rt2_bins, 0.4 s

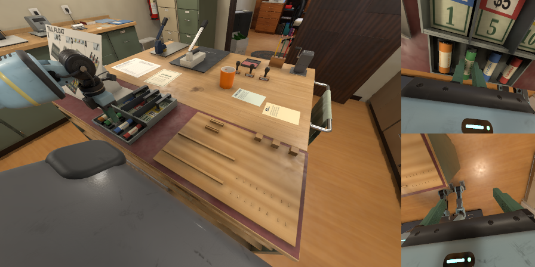R 322 -288 257, 0 0 -100, 0 -100 0, 110. L 350 561 33, 0 0 -100, 1 -100 0, 18. Base. Head 32 49. Camera 190 41 402, 56 35 -75, 52 -85 0

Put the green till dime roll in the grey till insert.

0 128 128 128 128 128 128 0 129 127 126 128 128 128 254 128 128 128 128 128
